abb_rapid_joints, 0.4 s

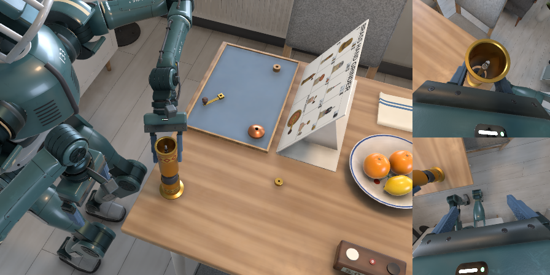R joints 107 60 -78 123 -68 107 -112, 341 -230 1020, 0 0 -100, 0 -100 0, 110. L joints 96 39 -99 120 78 -41 19, 427 -16 922, 27 -65 -71, -93 -38 0, 54. Torso joints 304. Base. Camera 727 -552 1843, -20 56 -81, 94 33 0
T_ROB_R: MoveAbsJ [107.1,59.6,-78.4,123.0,-67.6,106.8,-112.3], vmax, fine, tool0;
T_ROB_R: g_MoveTo 110.0;
T_ROB_L: MoveAbsJ [96.1,39.2,-98.6,120.0,78.2,-40.6,19.2], vmax, fine, tool0;
T_ROB_L: g_MoveTo 53.6;
Set_torso [304.2];
Set_base [0.0,0.0,0.0];

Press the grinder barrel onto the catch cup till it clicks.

T_ROB_R: MoveAbsJ [107.1,59.6,-78.3,123.1,-67.6,106.8,-112.3], vmax, fine, tool0;
T_ROB_L: MoveAbsJ [94.8,39.1,-99.1,120.1,75.9,-40.0,20.0], vmax, fine, tool0;
T_ROB_L: g_MoveTo 42.5;
Set_base [-0.1,0.2,0.0];
